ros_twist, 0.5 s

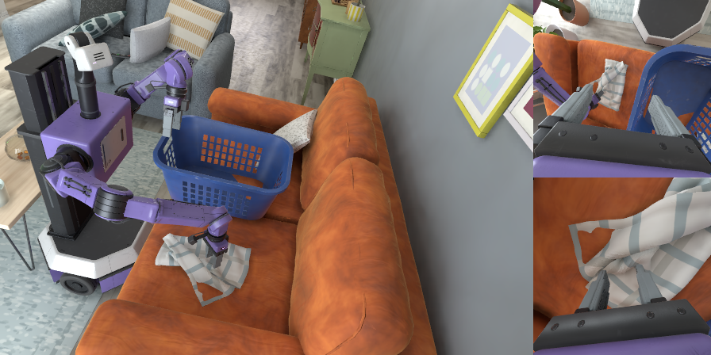R 618 -274 97, 2 -10 -100, -68 73 -8, 46. L 379 -35 466, 0 -31 -95, 0 95 -31, 94. Camera 713 -1031 1202, 3 76 -65, 98 13 18

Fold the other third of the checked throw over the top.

right_twist: {linear: {x: -0.012, y: 0.118, z: -0.012}, angular: {x: 0.07, y: -0.11, z: -0.68}}
right_gripper: {position: 0.046}
left_twist: {linear: {x: 0.000, y: 0.000, z: 0.000}, angular: {x: 0.00, y: 0.00, z: 0.00}}
left_gripper: {position: 0.094}
